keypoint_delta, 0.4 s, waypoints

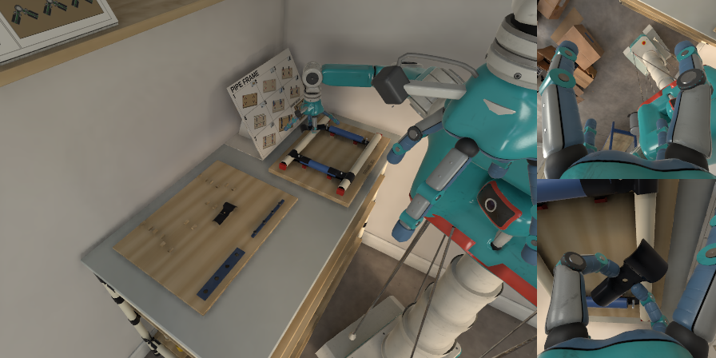R 167 705 993, 8 99 -6, -10 7 99, 23, tips 0 -19 111, 98 0 106, 0 17 111, -98 0 106. L 180 224 207, 0 100 0, -54 0 84, 126, tips 0 73 123, 73 0 123, 0 -73 123, -73 0 123. Base. Camera 1616, 0 70 72, 100 0 0

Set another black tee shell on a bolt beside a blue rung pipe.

R563516597487501516522496481t500503498i500500500m500494497r500500500 L500500500 B500500500
